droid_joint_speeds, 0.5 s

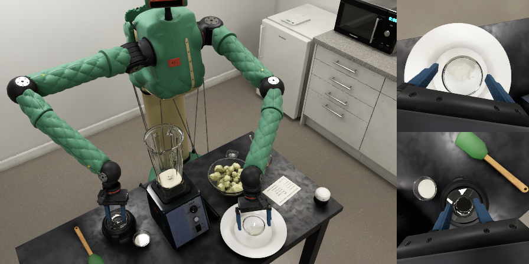R joints -40 104 18 109 73 -56 -112, 685 -654 83, 27 -18 -94, -55 -83 0, 49. L joints 82 2 -95 55 -108 59 34, 1014 -201 51, 38 -18 -91, -42 -91 0, 110. Torso joints 762. Camera 1597 -787 1267, -65 39 -66, 54 84 -4

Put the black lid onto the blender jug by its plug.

[0.36, -0.15, 0.08, 0.04, 0.14, -0.39, -0.31, 0.72, 0.15, 0.14, 0.05, 0.26, 0.05, 0.15, 0.08, 0.00, 0.002]
